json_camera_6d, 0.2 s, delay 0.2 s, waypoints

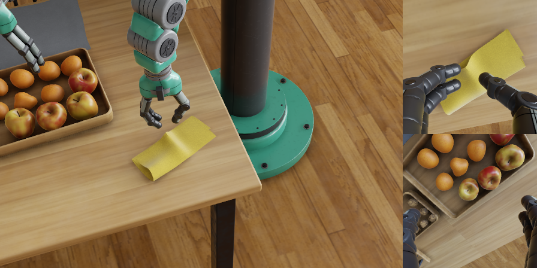R -422 -166 1450, 2 62 78, 96 21 -19, 126, tips 0 -75 146, 12 74 147, -12 74 147. L -81 -36 1552, 8 66 75, 100 -9 -3, 22, tips 0 20 146, 12 -19 146, -12 -19 146. Camera 1259, -2 -62 -78
{"right": {"position": [-0.422, -0.166, 1.450], "rotation": [0.277, -0.756, 0.593, 0.961, 0.206, -0.186], "gripper": 0.126, "thumb": [0.000, -0.075, 0.146], "index": [0.012, 0.074, 0.147], "middle": [-0.012, 0.074, 0.147]}, "left": {"position": [-0.081, -0.036, 1.552], "rotation": [-0.048, -0.744, 0.666, 0.996, -0.089, -0.029], "gripper": 0.022, "thumb": [0.000, 0.020, 0.146], "index": [0.012, -0.019, 0.146], "middle": [-0.012, -0.019, 0.146]}}

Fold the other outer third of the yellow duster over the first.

{"right": {"position": [-0.422, -0.166, 1.450], "rotation": [0.277, -0.756, 0.592, 0.961, 0.207, -0.185], "gripper": 0.126, "thumb": [0.000, -0.075, 0.146], "index": [0.012, 0.074, 0.147], "middle": [-0.012, 0.074, 0.147]}, "left": {"position": [-0.076, -0.014, 1.546], "rotation": [-0.672, -0.572, 0.471, 0.740, -0.534, 0.408], "gripper": 0.022, "thumb": [0.000, 0.021, 0.146], "index": [0.012, -0.019, 0.147], "middle": [-0.012, -0.020, 0.146]}}
